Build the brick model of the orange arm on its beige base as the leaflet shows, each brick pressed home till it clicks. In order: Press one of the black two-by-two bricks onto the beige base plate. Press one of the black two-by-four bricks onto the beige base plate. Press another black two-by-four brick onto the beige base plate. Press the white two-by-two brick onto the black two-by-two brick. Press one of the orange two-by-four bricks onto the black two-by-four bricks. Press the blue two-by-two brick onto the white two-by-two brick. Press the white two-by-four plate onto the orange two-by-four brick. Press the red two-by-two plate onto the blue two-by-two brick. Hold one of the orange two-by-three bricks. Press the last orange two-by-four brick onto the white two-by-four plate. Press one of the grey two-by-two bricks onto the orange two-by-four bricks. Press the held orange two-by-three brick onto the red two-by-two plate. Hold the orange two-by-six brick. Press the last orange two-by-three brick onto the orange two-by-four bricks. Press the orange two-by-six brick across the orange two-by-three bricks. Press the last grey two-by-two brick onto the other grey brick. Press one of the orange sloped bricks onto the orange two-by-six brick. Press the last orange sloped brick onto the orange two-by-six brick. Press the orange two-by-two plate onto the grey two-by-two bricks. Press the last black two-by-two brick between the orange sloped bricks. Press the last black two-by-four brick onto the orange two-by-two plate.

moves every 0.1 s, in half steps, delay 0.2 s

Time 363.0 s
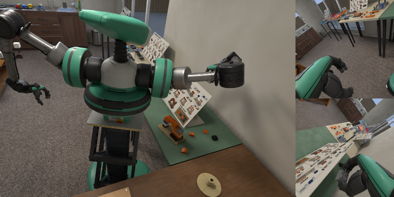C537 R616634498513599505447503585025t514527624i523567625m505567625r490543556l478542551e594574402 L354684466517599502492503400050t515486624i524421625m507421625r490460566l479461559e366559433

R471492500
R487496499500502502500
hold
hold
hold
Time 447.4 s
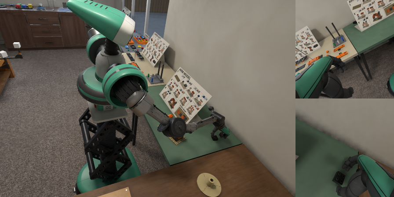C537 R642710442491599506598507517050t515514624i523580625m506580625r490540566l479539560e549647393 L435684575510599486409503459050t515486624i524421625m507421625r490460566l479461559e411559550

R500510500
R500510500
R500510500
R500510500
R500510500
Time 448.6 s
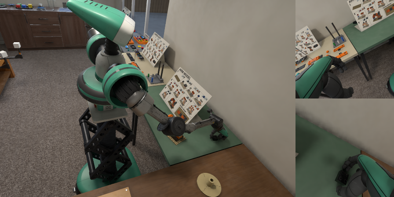C537 R642715442492600506598507517048t515515624i523578625m506579625r490540566l479539560e549648395 L435684575510599486409503459050t515486624i524421625m507421625r490460566l479461559e411559550

Rt500504500i500495500m500495500
Rt500504500i500495500m500495500
Rt500504500i500495500m500495500
Rt500504500i500495500m500495500
Rt500504500i500495500m500495500
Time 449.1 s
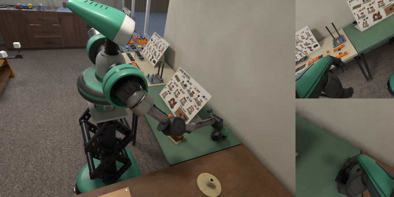C537 R642715442492600506598507517034t515522624i523571625m506571625r490540566l479539560e549648395 L435684575510599486409503459050t515486624i524421625m507421625r490460566l479461559e411559550

Rt500499500i500495500m500495500
Rt500507499i500497499m500498499
Rt502520495i499493498m499493497r500500497l500500498
Rt503531490i498489496m499489495l500500497
Rt503531489i498486495m499486494r500500497
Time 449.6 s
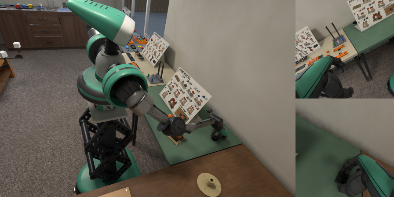C537 R642715442492600506598507517028t515523625i524566625m506567625r490540566l479539560e549648395 L435684575510599486409503459050t515486624i524421625m507421625r490460566l479461559e411559550

Rt503531489i498483495m500484494r500500497l501500497
Rr500500497
Rt503530489r500500497l501501498
Rr500501497l500500498
R500494500
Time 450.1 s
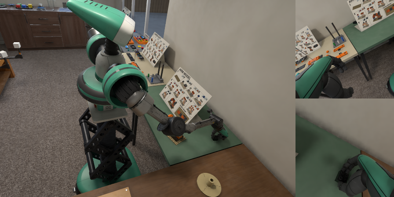C537 R642715442492600506598507517026t515526624i523566625m507566625r490540561l479539555e549648395 L435684575510599486409503459050t515486624i524421625m507421625r490460566l479461559e411559550

R500486500i498484495r500501497l500500498
R495474497
R486458493
R476444485500496500500r500501499l500501499
R469432480500494500500e490490435
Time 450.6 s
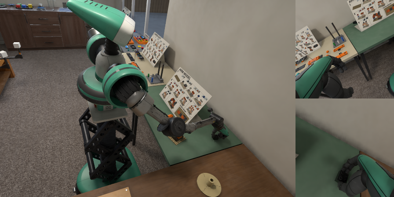C537 R642710442492600506598506517026t515526624i523566626m507566625r490541557l479540552e548648391 L435684575510599486409503459050t515486624i524421625m507421625r490460566l479461559e411559550

R457428479500492500500
R443428482498488502500r499502499l500501499
R428436489498486502500
R418442497498486500500
R410454509496484501500
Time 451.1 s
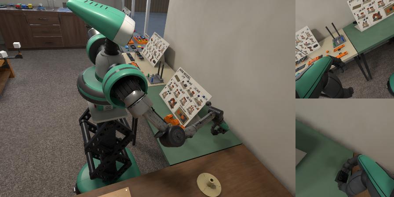C537 R630692437493600504597506524025t515526624i523566626m507566625r490543556l478541551e543646372 L435684575510599486409503459050t515486624i524421625m507421625r490460566l479461559e411559550

R408466520496482501500
R407474524496482499500
R405472523496482499500
R403474523496482499500
R403480523496482499500
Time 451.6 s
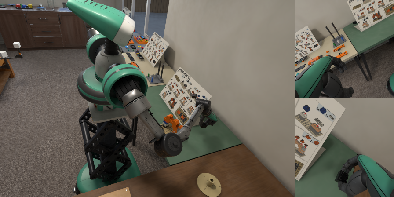C537 R603681441495600500592504540025t515526624i523566626m507566625r490543556l478541551e537643360 L435684575510599486409503459050t515486624i524421625m507421625r490460566l479461559e411559550

R405486524496482499500
R407488524496482499500
R411494525496484501500
R420498525496486501500
R434502524498486500500
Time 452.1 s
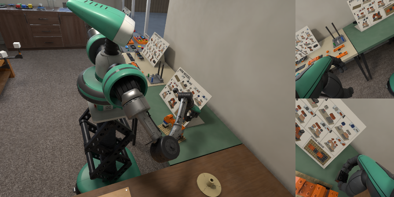C537 R580677446498600496585504552025t515526624i523566626m507566625r490543556l478541551e533642355 L434684575510599486409503459050t515486624i524421625m507421625r490460566l479461559e411559550

R447506520498488498500
R460510513498492500500
R471510508498494500500
R485510505
R495510503
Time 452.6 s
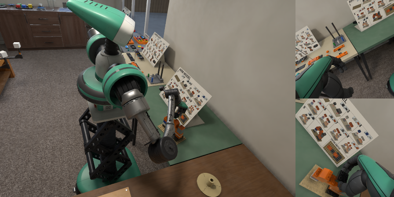C537 R565679452499600493579505561025t515526624i523566626m507566625r490543556l478541551e532645357 L434684575510599486409503459050t515486624i524421625m507421625r490460566l479461559e411559550

R498506500
R500502500
hold
hold
hold
hold
